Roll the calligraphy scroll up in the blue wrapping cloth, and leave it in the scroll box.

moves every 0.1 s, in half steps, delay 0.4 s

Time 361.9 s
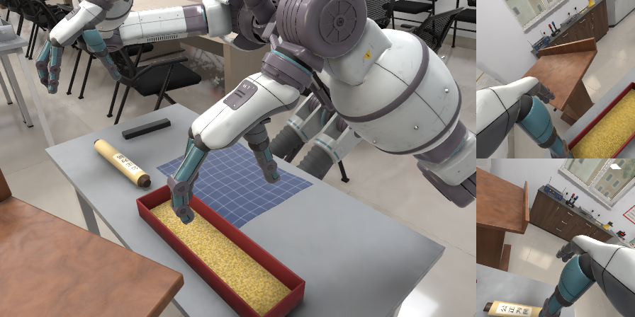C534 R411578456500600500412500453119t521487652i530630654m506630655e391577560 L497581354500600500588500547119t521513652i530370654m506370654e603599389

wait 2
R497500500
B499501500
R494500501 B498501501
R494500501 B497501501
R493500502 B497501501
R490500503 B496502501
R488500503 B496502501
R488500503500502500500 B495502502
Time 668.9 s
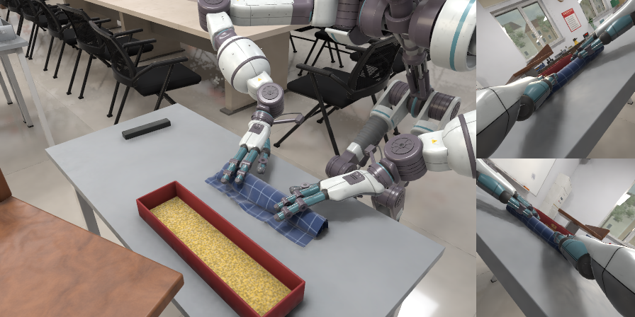C534 R508655458483592465457461418036t572628592i538678619m506690626e482569594 L547655412463592488587539529034t572372592i537324621m506311626e691568396

R519498515e501488498 L518500516
R524498518i500497503e500492503 L524500518i500501502
R524498521503500500500e501496506 L525498519i500501502
R521502519i501498501 L522500517i501502501
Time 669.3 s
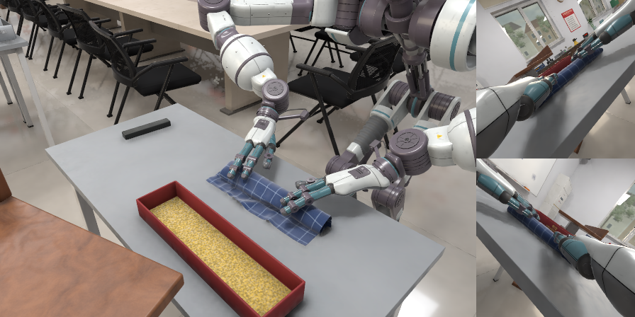C534 R513653462483592466457461418035t572628592i537676621m506690626e482569596 L552653416463592488587539529034t572372592i538324622m506311626e696567397

R521502516i501498502 L520500520i500502502
R525506519i501499501 L524504521i500502501
R525506519i500499502 L524502521i500502502
R519506517e500498500 L521504519
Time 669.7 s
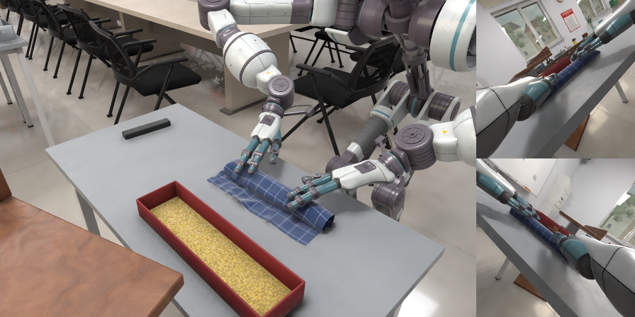C534 R517652465482592466457462418034t572628592i537675622m506690626e482568598 L556652420463592488588539529035t572372592i538323621m506311626e700567398

R518504516e500494497 L519504517
R524504518e500498500 L523504520
R525502519 L523502520
R522500517 L519502517
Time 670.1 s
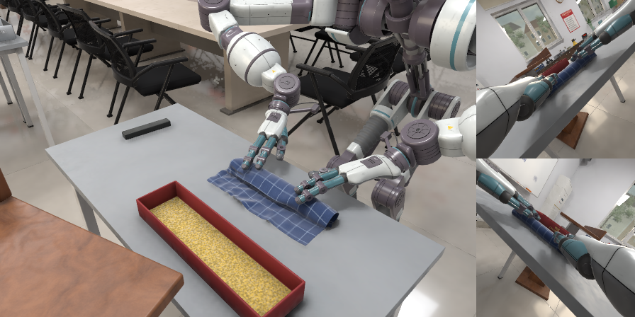C534 R522652469482592466457461418035t572628592i538677619m506690626e482570599 L561652424464592488588538529035t572372592i538323619m506311626e704568399

R518500516 L521504516
R524500518i501500500 L523502520
R525502519i500502498e500500497 L524502521i499500501
R521504516i500502497 L521504516i499498499
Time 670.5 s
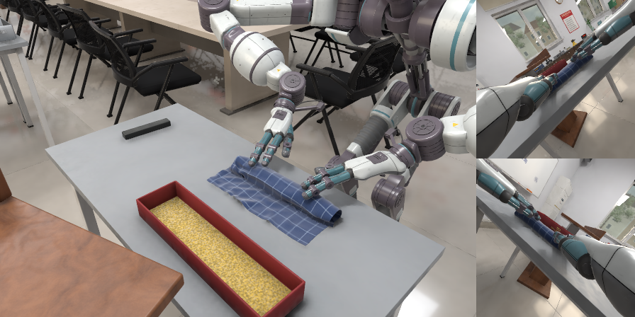C534 R527652473482592466457462418035t572628592i538676621m506690625e482571600 L566652428464592488588538529035t572372592i538324620m506311626e708569400

R516504512m501498502 L516506512i500498498m501501502
R514506511i500501499m501498503 L513506510m501502503
R511506508m501497503 L510504510
R506504505 Li500501500m501504505
